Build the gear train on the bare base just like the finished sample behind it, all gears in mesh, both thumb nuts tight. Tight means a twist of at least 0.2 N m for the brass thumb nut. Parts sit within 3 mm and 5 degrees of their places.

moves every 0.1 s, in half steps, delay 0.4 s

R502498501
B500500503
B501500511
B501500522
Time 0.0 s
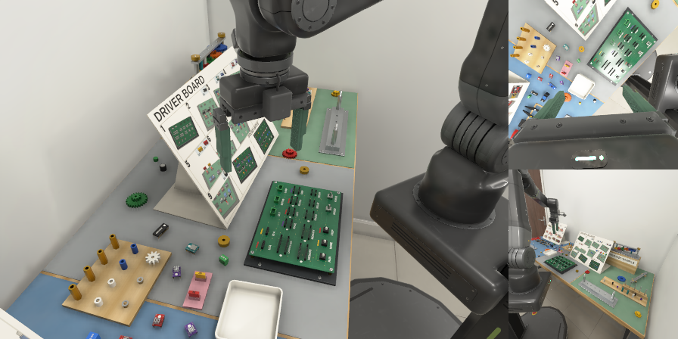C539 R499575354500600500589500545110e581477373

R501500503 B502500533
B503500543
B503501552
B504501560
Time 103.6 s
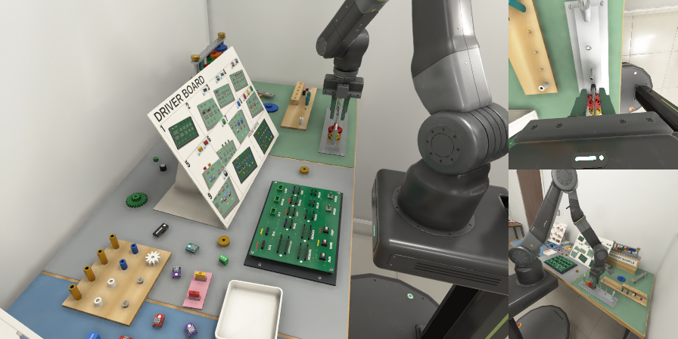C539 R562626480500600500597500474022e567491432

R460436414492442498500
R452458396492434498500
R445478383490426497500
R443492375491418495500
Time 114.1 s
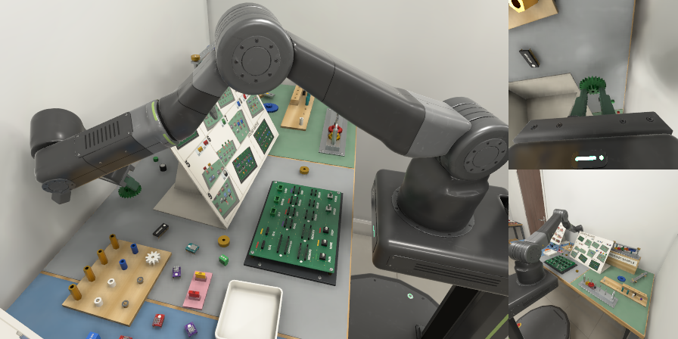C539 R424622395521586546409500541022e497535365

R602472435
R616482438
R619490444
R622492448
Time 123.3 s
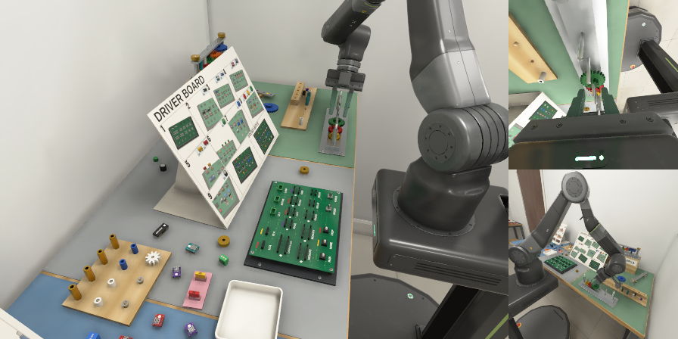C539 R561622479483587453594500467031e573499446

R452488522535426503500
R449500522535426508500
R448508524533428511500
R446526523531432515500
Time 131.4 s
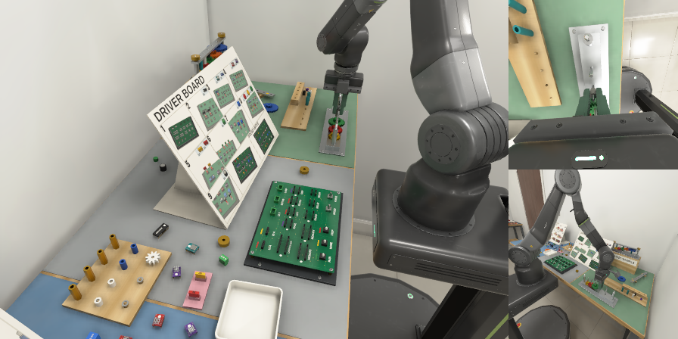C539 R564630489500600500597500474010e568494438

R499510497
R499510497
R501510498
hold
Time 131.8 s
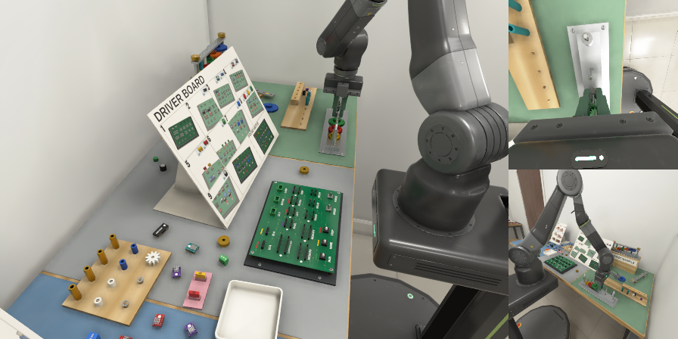C539 R564632489500600500597500474010e568495439

R501498498
hold
hold
hold
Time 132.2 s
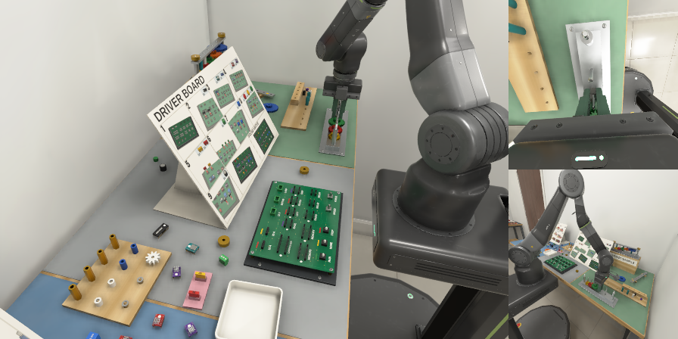C539 R564634489500600500597500474010e567496441

hold
hold
R501500498500500500511
hold
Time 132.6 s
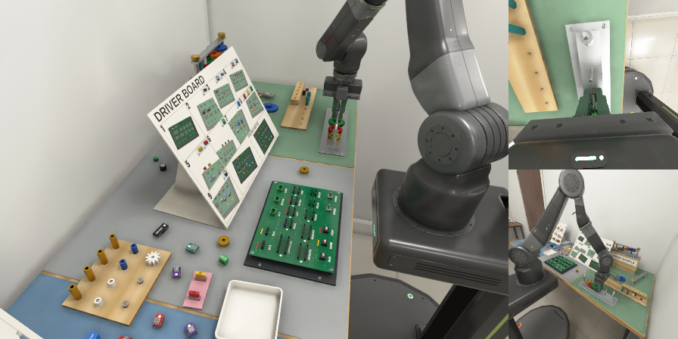C539 R564634489500600500597500474010e567496441

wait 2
R499498497
R499484497
R501464498
R498442495
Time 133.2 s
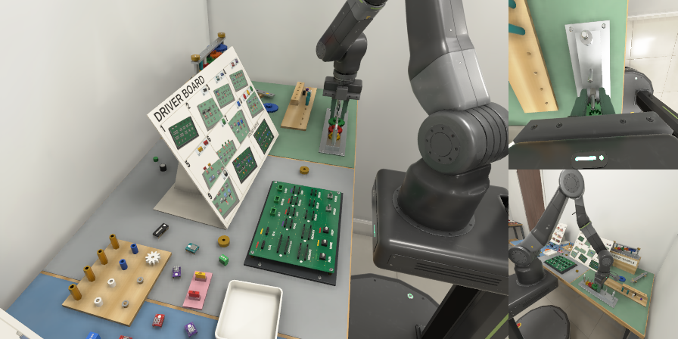C539 R564634489500600500597500474021e567496441

R495426488
R488426468500498500500
R477436446500494500500
R464452419500486500500
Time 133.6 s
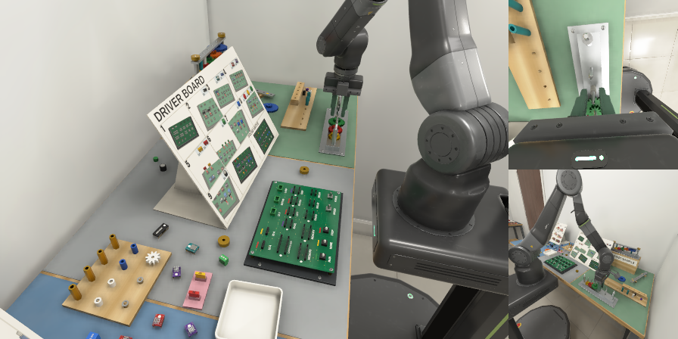C539 R564627489500600500597500474021e569493436

R455466395500482500500
R450482384497478501500
R447492380497474501500
R445498379500472500500
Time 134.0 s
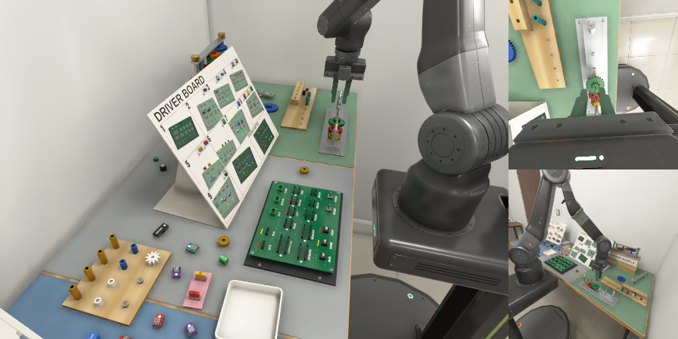C539 R559614478500600501598500479021e572484420

R446500377500470500500
R447502375499468502500
R446500377497468501500
R446500377497466501500
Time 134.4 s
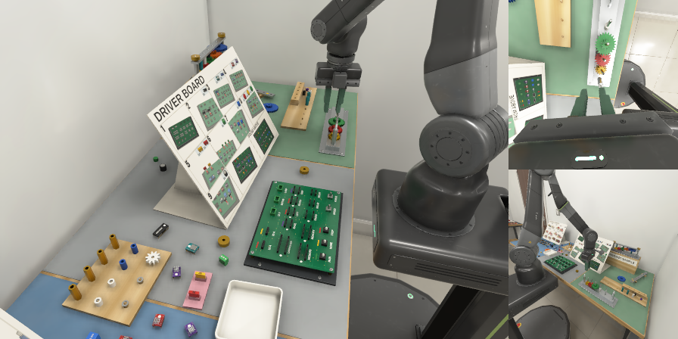C539 R548611453500600501600500498021e572478403

R446500377497464501511
R446500377499464502500
R445500379499462502500
R445500379497462501500
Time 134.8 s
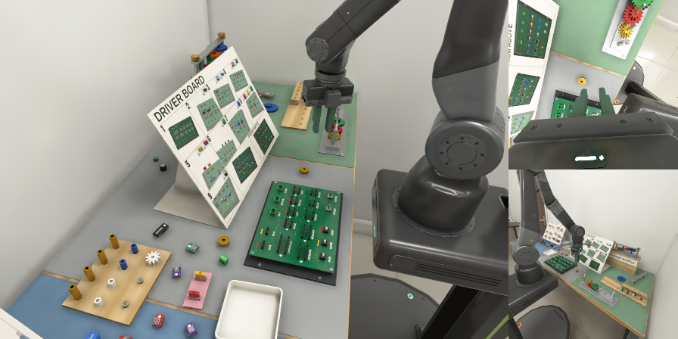C539 R537611427501600501598499522021e573476390

R444500378497462501500
R445500376497462501500
R445500376497462501500
R446502377497462501500
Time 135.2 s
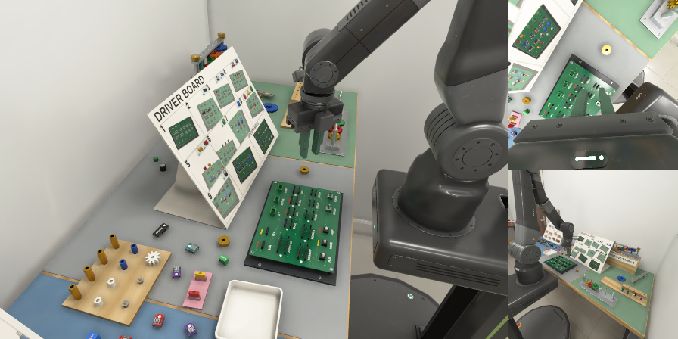C539 R525611401500600501588499548033e573476381

R445502379497462501500
R444500378497462501500
R444500378497464501500
R446500377497466501500
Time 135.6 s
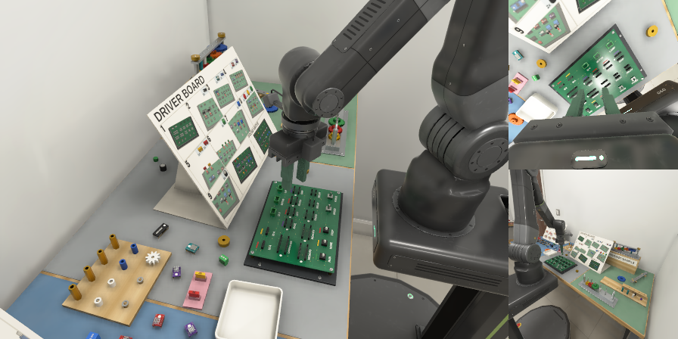C539 R515611378500600501574499568032e569476374

R445500376498468499500
R444500378498468499500
R444502378497470501500
R445502379497472501500
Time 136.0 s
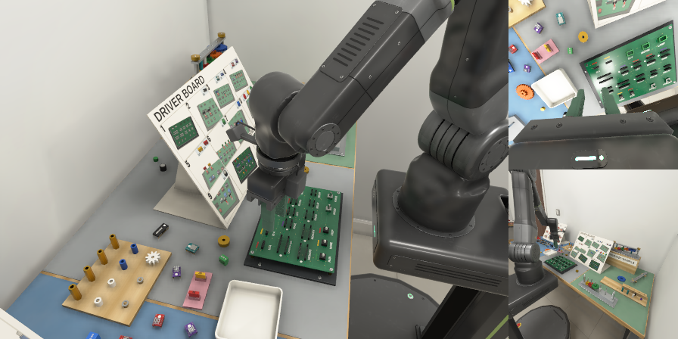C539 R503611349500600501550499586032e560481361

R448504383497476501500
R453516394498480499500
R459530409498482499500
R468542433499488502500
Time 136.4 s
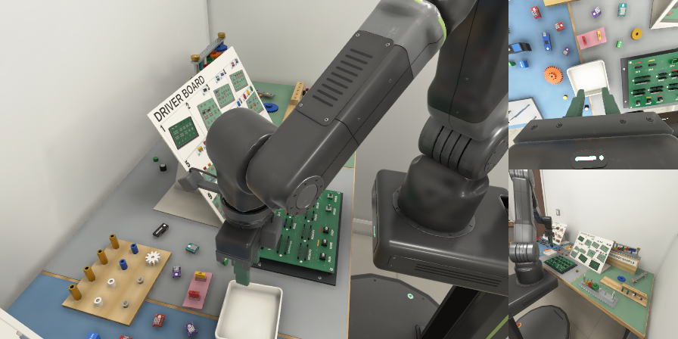C539 R491611322500600501530499595032e551487347

R482548458499494502500
R493544480
R498536492
R499524497
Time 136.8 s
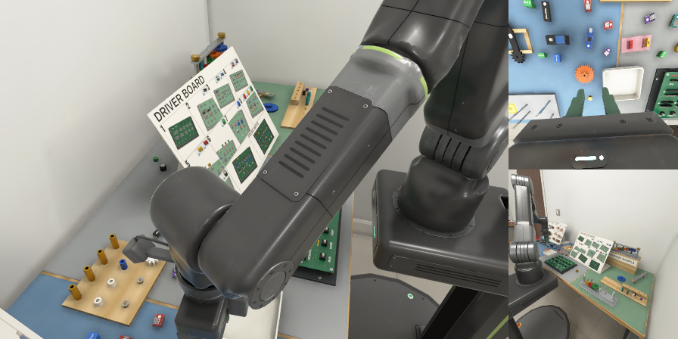C539 R482617302500600501517499598032e543497335

R502514501
R501506503
hold
hold
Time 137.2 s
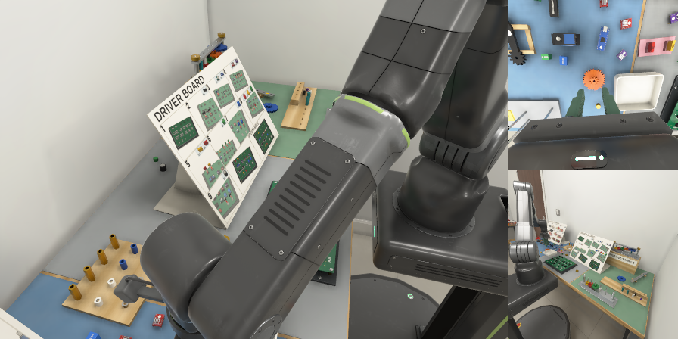C539 R481625299500600500517500599032e539502330

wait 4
R503498504
hold
hold
hold
R500514504500506500500
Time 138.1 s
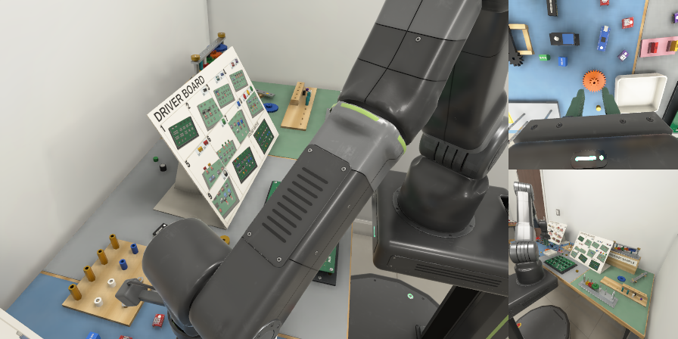C539 R481626299500600500517500599032e539502330

R499530506500514500500
R499542506500518500500
R500544504499518502500
R501538503
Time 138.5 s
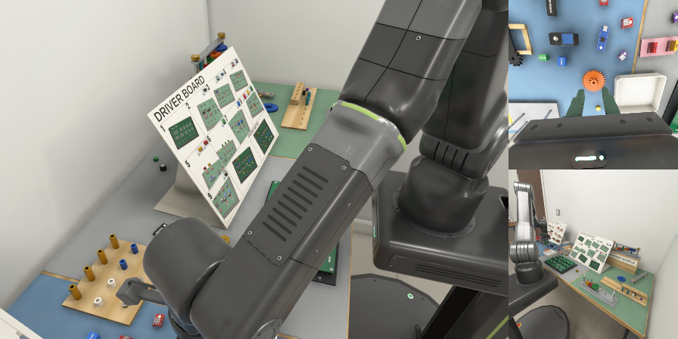C539 R481627300500600500518500598032e538503330

R502528501500504500500
R502518501
R502510501
hold
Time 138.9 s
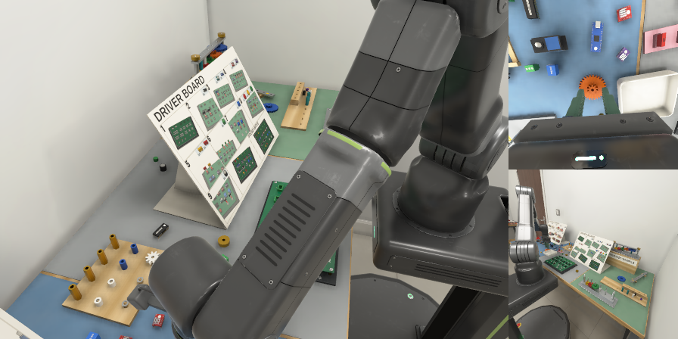C539 R480637301500600500529500596032e535507327

hold
hold
hold
hold
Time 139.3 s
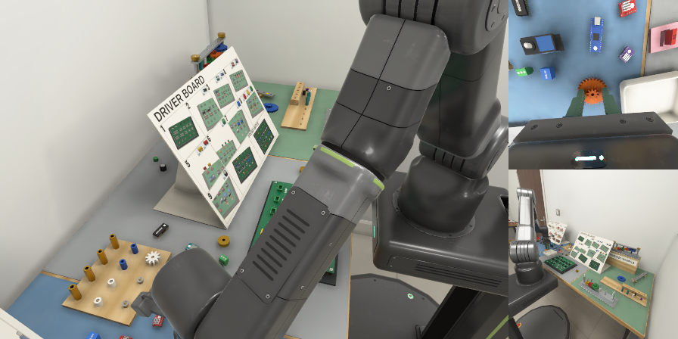C539 R480640301500600500530500595032e533509326

hold
R500498500500500500467
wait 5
R502496501
R502480501
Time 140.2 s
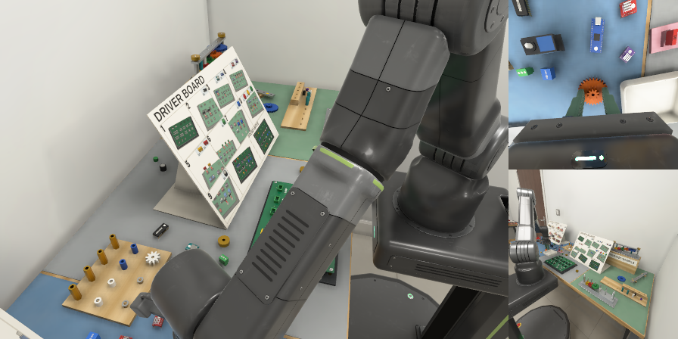C539 R480639300500600500530500595022e533509326

R502458501
R504430502
R504410505
R507408515
R515418531500502500500
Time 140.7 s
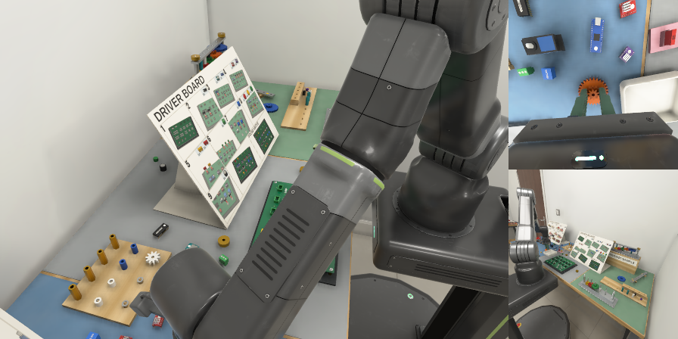C539 R480637300500600500530500595022e535507327

R527434556500508500500
R537448579500512500500
R545466602500516500500
R551482615500520500500
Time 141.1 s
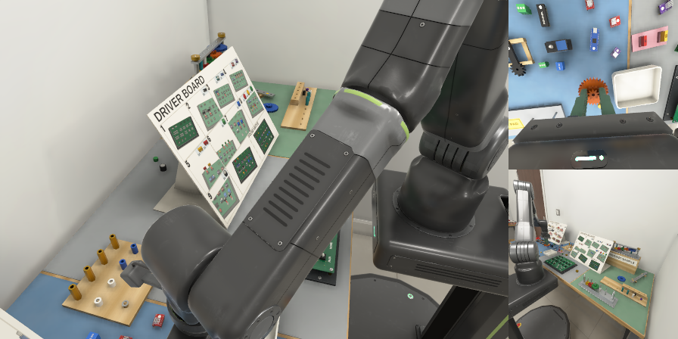C539 R481621302500600500530500595022e541499333

R556492619501524498500
R556496619501524498500
R555500621500526500500
R555500621502528501500
